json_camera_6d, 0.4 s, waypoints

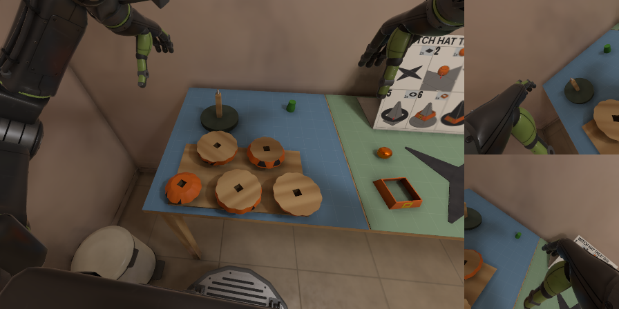R 288 -162 402, 0 62 78, 15 -78 61, 96, tips 15 -12 123, 21 106 124, 4 106 125, -13 107 122, -28 104 102. L -179 -207 480, 0 62 78, -15 78 -61, 96, tips 15 36 107, 21 -128 109, 4 -129 110, -13 -126 109, -30 -121 89. Base. Camera 512, 0 -62 -79
{"right": {"position": [0.288, -0.162, 0.402], "rotation": [-0.989, -0.116, 0.092, 0.148, -0.776, 0.613], "gripper": 0.096, "thumb": [0.015, -0.012, 0.123], "index": [0.021, 0.106, 0.124], "middle": [0.004, 0.106, 0.125], "ring": [-0.013, 0.107, 0.122], "little": [-0.028, 0.104, 0.102]}, "left": {"position": [-0.179, -0.207, 0.480], "rotation": [0.989, 0.116, -0.092, -0.148, 0.776, -0.613], "gripper": 0.096, "thumb": [0.015, 0.036, 0.107], "index": [0.021, -0.128, 0.109], "middle": [0.004, -0.129, 0.110], "ring": [-0.013, -0.126, 0.109], "little": [-0.030, -0.121, 0.089]}, "base": [0.000, 0.000, 0.000]}

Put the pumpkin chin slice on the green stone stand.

{"right": {"position": [0.288, -0.161, 0.401], "rotation": [-0.989, -0.116, 0.092, 0.148, -0.777, 0.612], "gripper": 0.096, "thumb": [0.015, -0.012, 0.123], "index": [0.021, 0.106, 0.124], "middle": [0.004, 0.106, 0.125], "ring": [-0.013, 0.107, 0.122], "little": [-0.028, 0.104, 0.102]}, "left": {"position": [-0.173, -0.203, 0.479], "rotation": [0.990, 0.110, -0.093, -0.144, 0.777, -0.613], "gripper": 0.096, "thumb": [0.015, 0.036, 0.107], "index": [0.021, -0.130, 0.107], "middle": [0.004, -0.131, 0.108], "ring": [-0.013, -0.131, 0.104], "little": [-0.031, -0.124, 0.084]}, "base": [0.000, 0.000, 0.000]}
